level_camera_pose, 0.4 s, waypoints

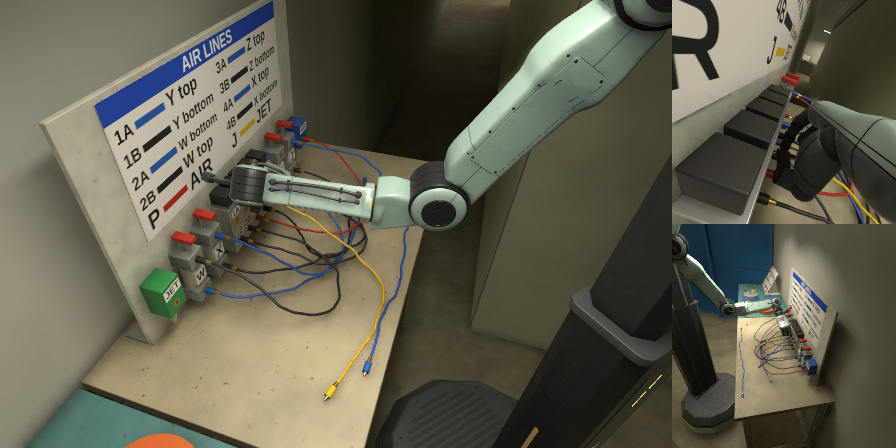R -183 653 837, -22 93 30, 38 -20 90, 0, tips 22 43 129, 27 68 132, 8 55 76, -14 52 67. Base. Camera 762, 0 66 76, 100 0 0
R454663459478593530538480590000t500500500i500500500m500500500r500500500 B500500500

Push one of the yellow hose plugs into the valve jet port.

R454663459477593530537480591000t503521488i502479486
